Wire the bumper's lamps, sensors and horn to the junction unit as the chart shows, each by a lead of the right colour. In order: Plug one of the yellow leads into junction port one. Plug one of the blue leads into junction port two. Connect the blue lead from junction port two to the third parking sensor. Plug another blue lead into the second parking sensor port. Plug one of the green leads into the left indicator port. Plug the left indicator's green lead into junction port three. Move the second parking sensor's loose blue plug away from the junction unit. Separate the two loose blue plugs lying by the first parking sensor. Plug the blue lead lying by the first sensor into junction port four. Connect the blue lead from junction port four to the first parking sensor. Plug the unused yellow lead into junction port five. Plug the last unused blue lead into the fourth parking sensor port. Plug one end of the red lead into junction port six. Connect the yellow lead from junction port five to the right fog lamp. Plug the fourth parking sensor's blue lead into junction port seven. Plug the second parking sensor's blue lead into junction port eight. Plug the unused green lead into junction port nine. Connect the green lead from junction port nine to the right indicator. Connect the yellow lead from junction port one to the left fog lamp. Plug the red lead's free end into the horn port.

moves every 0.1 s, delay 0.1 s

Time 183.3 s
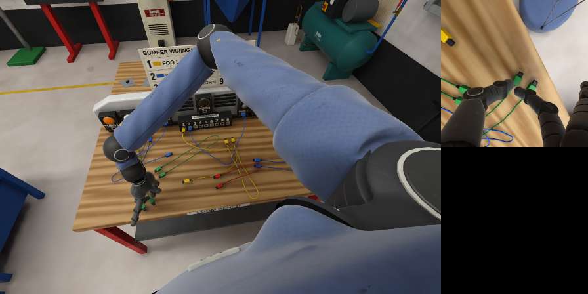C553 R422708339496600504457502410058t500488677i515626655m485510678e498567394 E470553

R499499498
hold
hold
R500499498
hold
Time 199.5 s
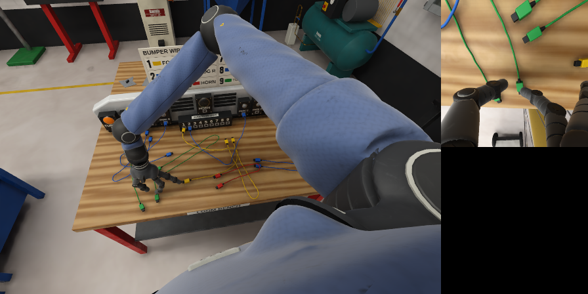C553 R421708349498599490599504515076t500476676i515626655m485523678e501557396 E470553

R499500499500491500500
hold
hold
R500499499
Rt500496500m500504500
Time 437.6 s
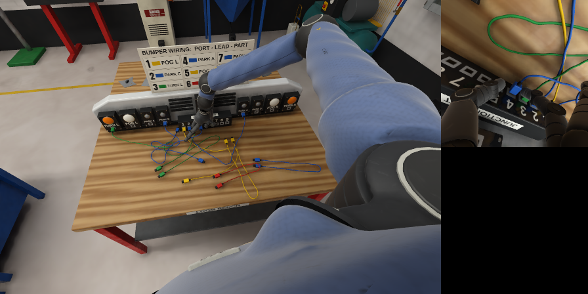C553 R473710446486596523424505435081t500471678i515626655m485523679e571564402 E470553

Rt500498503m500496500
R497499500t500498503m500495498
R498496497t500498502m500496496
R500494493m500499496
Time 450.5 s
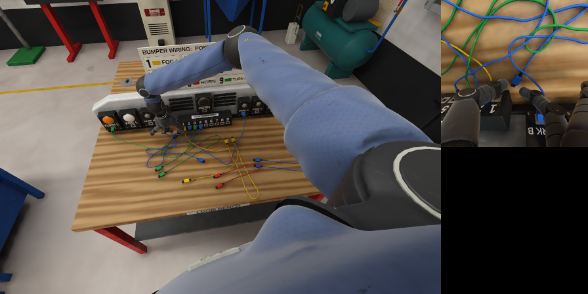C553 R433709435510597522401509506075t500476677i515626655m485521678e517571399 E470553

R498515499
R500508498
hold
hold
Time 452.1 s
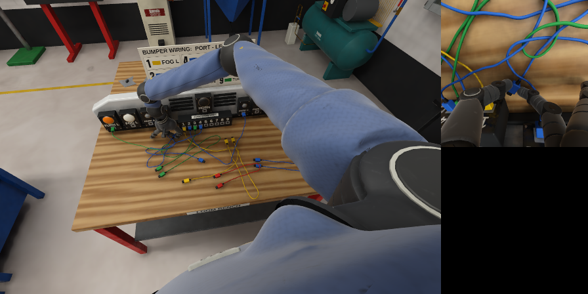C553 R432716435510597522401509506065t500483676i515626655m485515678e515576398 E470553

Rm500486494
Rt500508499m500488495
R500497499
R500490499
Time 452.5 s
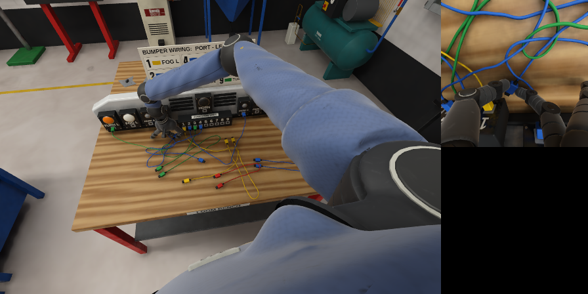C553 R432716435510597522401509506067t500480676i515626655m485512677e515576398 E470553

R500481499e499489502
R500474499
R499474499
R500483499
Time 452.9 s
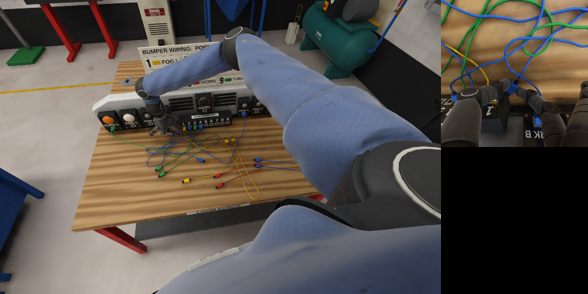C553 R432708435511597522401509506066t500480677i515626655m485512677e516571399 E470553

R500492498
hold
hold
hold
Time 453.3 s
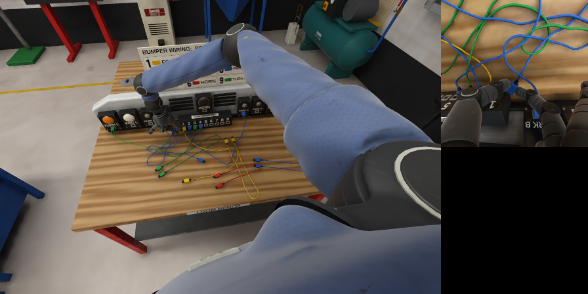C553 R432706435511597522401510506066t500480677i515626655m485512677e517569399 E470553

hold
hold
hold
hold
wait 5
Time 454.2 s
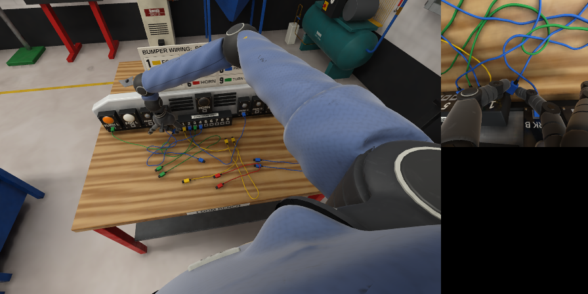C553 R432706434511597522401510506066t500480677i515626655m485512677e517569399 E470553

hold
hold
hold
hold
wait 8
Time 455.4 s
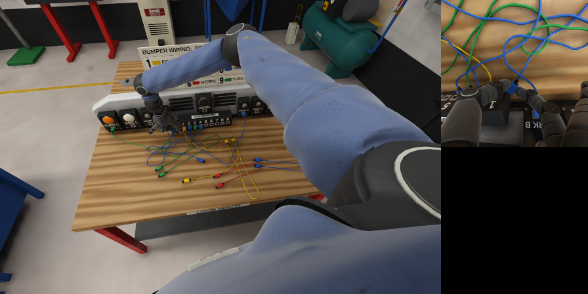C553 R432706434511597522401510506066t500480677i515626655m485512677e517569399 E470553

hold
hold
hold
hold
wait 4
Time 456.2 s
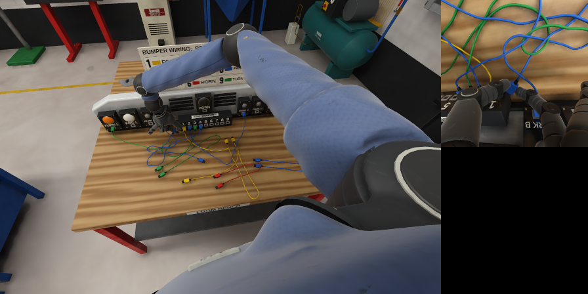C553 R432706434511597522401510506066t500480677i515626655m485512677e517569399 E470553

hold
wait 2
R499490497500496500500
R499481496500492500500
R497476494500489500500
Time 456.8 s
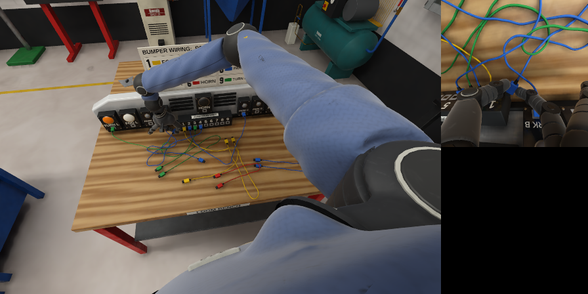C553 R432704434510597522401510504066t500480677i515626655m485512677e517568399 E470553

R493477492500487500500
R487482492500487500500
R483488491500487500500e491490499
R479492491500487500500
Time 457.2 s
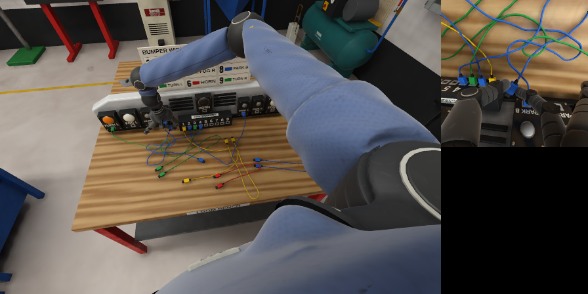C553 R429696432506597523401509486066t500480677i515626655m485512677e519562401 E470553

R477494491500487500500
R476497490500488500500
R477498491500488500500
R476501492500488500500
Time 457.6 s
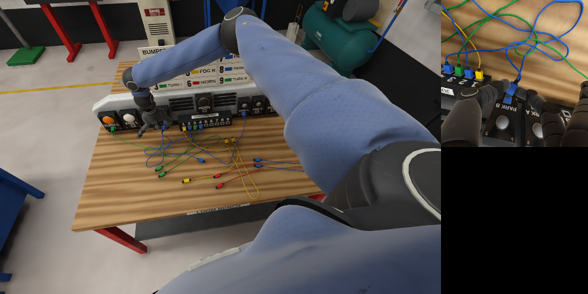C553 R420694429502597524406510468066t500480677i515626655m485512677e514559400 E470553

R476502492499488500500
R479501491496487498500
R483501493493487495500t500498502m500511504
R488505503493490494500
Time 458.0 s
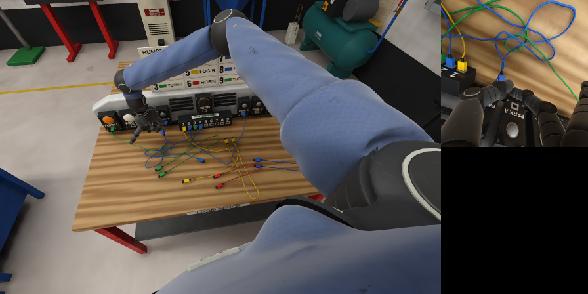C553 R410695426499598521414510451054t500487674i515626655m485502673e507560398 E470553

R492510514494494494500e468508486
R496512519
R496510518
R500506511
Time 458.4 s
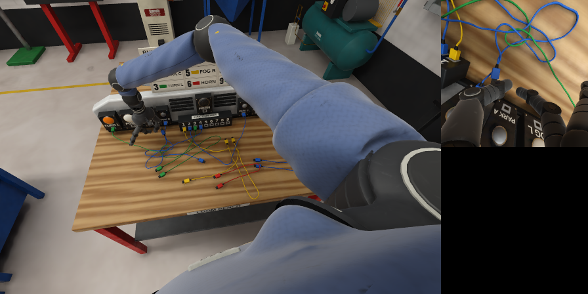C553 R406700430505599513420511441063t500484677i515626655m485514678e496562393 E470553

hold
hold
R499498498500500500500
hold
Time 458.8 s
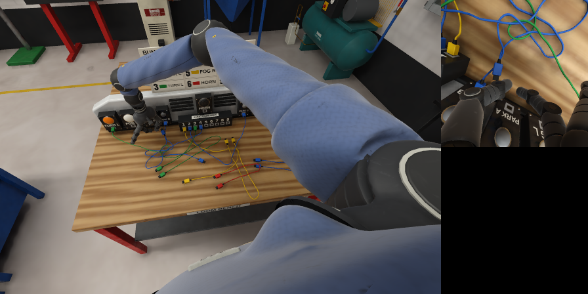C553 R406702433505599513420511441064t500484677i515626655m485514678e494564393 E470553

hold
hold
hold
hold
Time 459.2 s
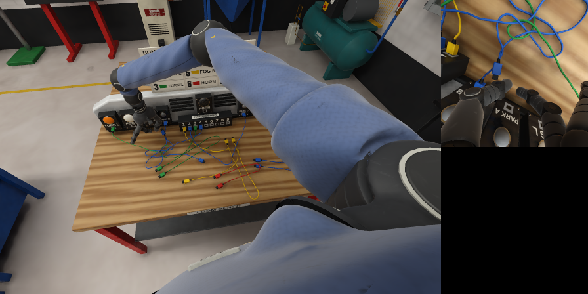C553 R406702433505599513420511441064t500484677i515626655m485514678e494564392 E470553

hold
hold
R499488496
R498478494501499500500
R502479493505497500500
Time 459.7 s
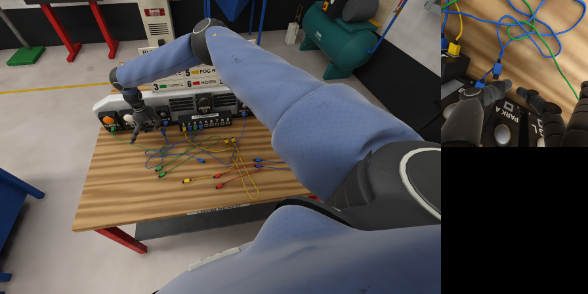C553 R406699433505599513420511441064t500484677i515626655m485514678e494563393 E470553

R509488493508494500500
R513495494510492501500
R514498495512491502500
R515501495512491502500
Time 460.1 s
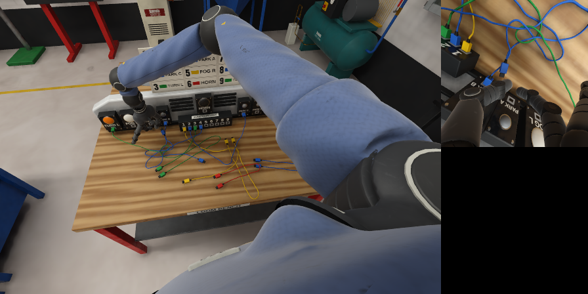C553 R409695431502597526426518436064t500484677i515626655m485514678e501557396 E470553

R515502495512491503500
R515500495512491503500e521494507
R516500495512490504500e520493505
R515500495512490504500e523498506
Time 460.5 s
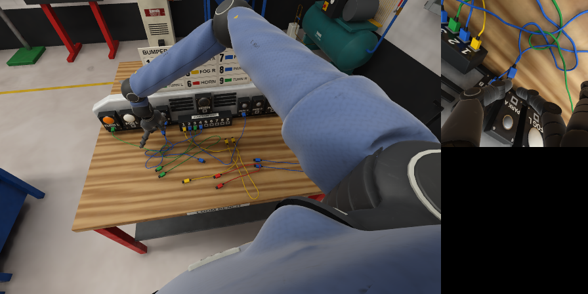C553 R416695430493591542434527430064t500484677i515626655m485515678e510553399 E470553

R515502495511491505500e531509507
R512507497508493504500e531520506
R508509501506496503500e521520503
R503507501
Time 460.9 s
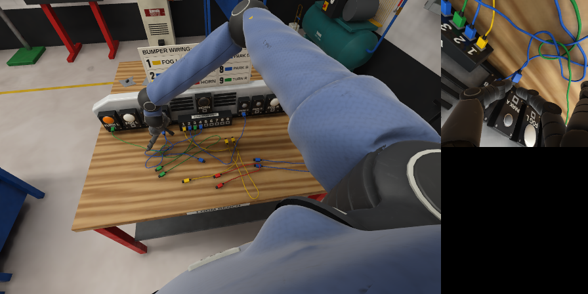C553 R421697430483583552440533427064t500484677i515626655m485515678e521555402 E470553

hold
R499499498
hold
Rt500490500m500510500
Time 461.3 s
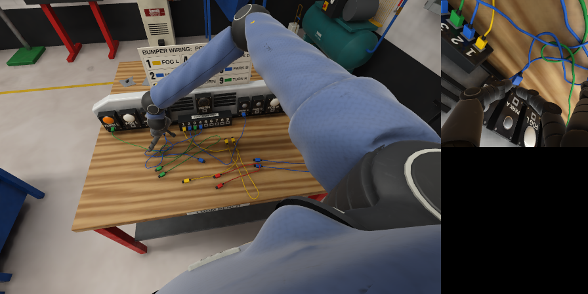C553 R421699430481582554441534427064t500484677i515626655m485515678e523558402 E470553

hold
hold
hold
hold
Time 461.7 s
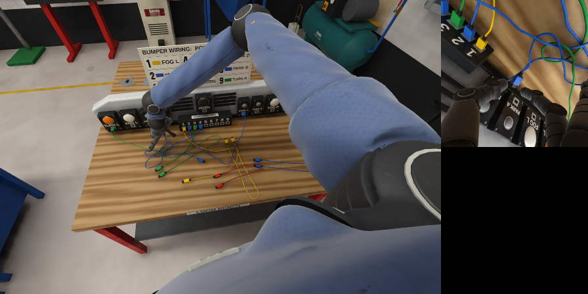C553 R421699430481582554441534427078t500474677i515626655m485524678e523558402 E470553

hold
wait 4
R498505498501499499500
R496512498502500499500
R496514499503500499500
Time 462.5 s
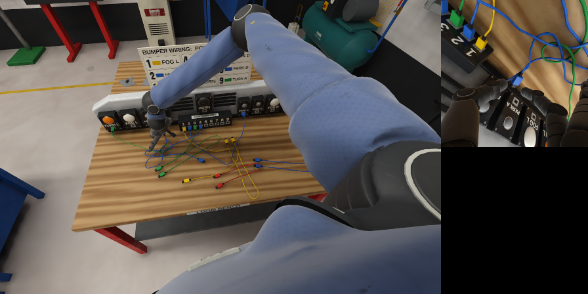C553 R421700430481582554441535427078t500474677i515626655m485524678e522558402 E470553

R497511501
R499509501
R500507501e501514498
R500503501e503511499
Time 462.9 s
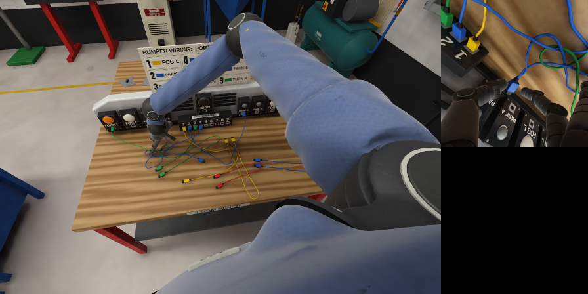C553 R420705431482581556441537428078t500474677i515626655m485524678e520563401 E470553

Re501506499
hold
hold
Rt500510500m500491501
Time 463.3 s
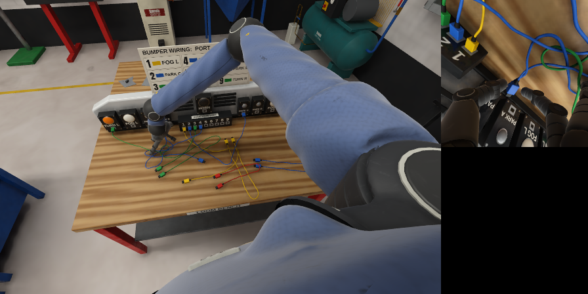C553 R420707431482581556441537428078t500474677i515626655m485524678e520565401 E470553

hold
Rm500491500
hold
Rt500504499m500493498
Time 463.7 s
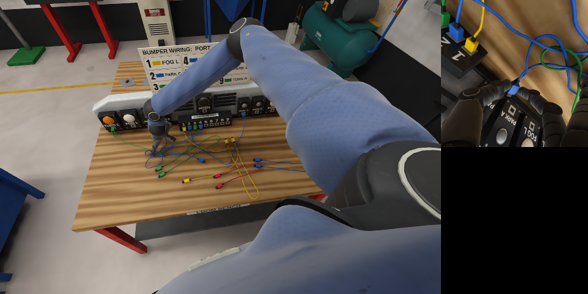C553 R420707431482581556441537428067t500482677i515626655m485518679e520565401 E470553

Rt500506498m500491497
Rt500508497m500489496
Rt500509496m500488495
Rt500509496m500486495
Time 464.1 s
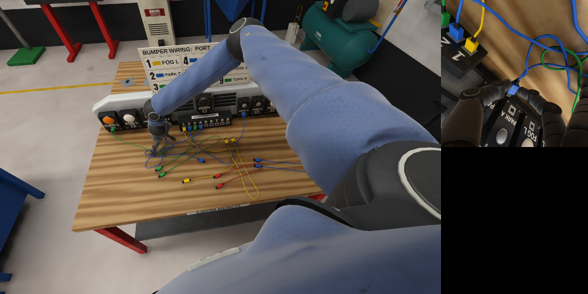C553 R420707431482581556441537428066t500483677i515626655m485516679e520565401 E470553

Rt500510495m500485494
hold
hold
R498492498497502500500
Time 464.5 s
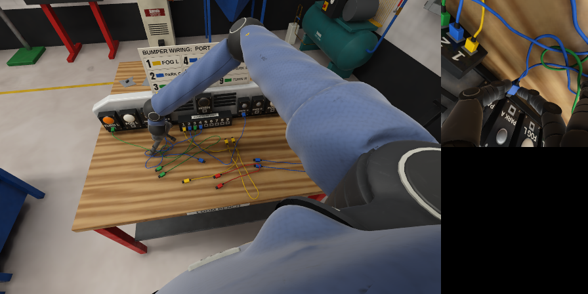C553 R420707431482581556441537428065t500483676i515626655m485516678e520565401 E470553

R497486497494503500500
R495485497492504500500
R494488497492505500500
R491490498491505500500
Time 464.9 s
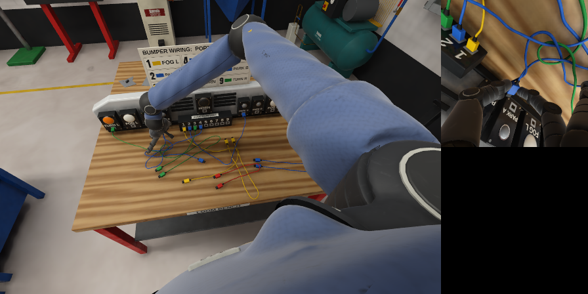C553 R419703430484586549438530428065t500483676i515626655m485516678e521564401 E470553

R490492499490506500500
R490493499490506501500
R491494499490505501500
R492494499490505501500
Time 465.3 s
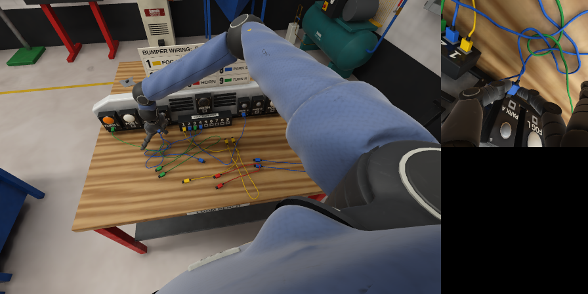C553 R415700430487592538432520430065t500483676i515626655m485516678e520563401 E470553

R491493497490506501500
R490492492487507501500
R488491488484508501500
R488497496485508501500
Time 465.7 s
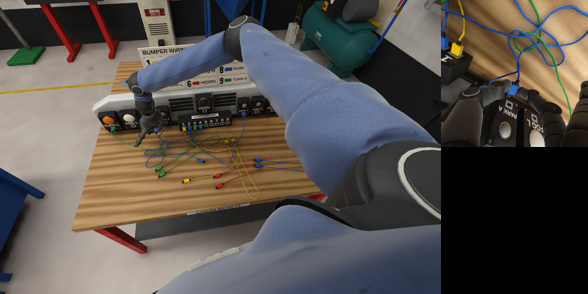C553 R411698428489597522425507434065t500483676i515626655m485516678e518564400 E470553

R489504507489506501500
R492509516494503501500
R495510518e485509495
R497507511
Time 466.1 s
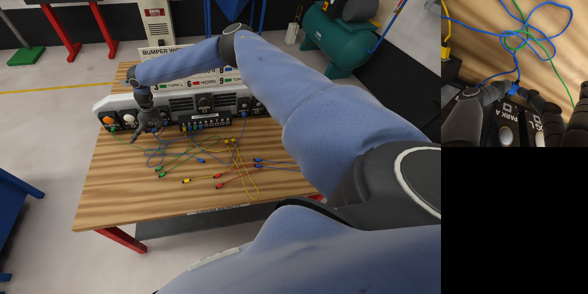C553 R407701432489599510421497439065t500483676i515626655m485516678e514568399 E470553

hold
R501498499
hold
hold
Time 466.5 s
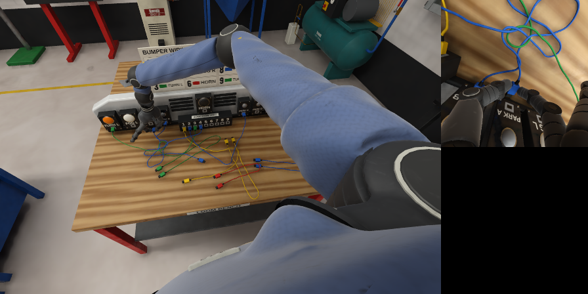C553 R407702434489599510421497439065t500483676i515626655m485516678e512569398 E470553

hold
R496499501500501504500
R494499502500501507500
R494499504501500508500
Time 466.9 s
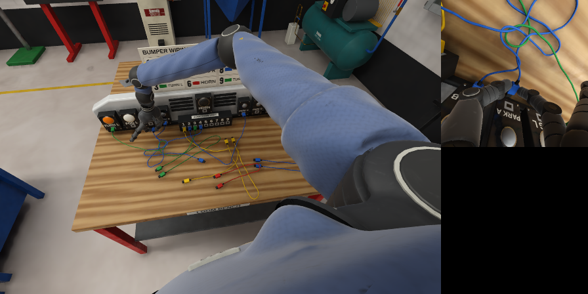C553 R406702435485598510420494440065t500483676i515626655m485516678e513569398 E470553

R492499504501500509500
R492499504500500509500
R493499503500500508500
R495499505501500506500
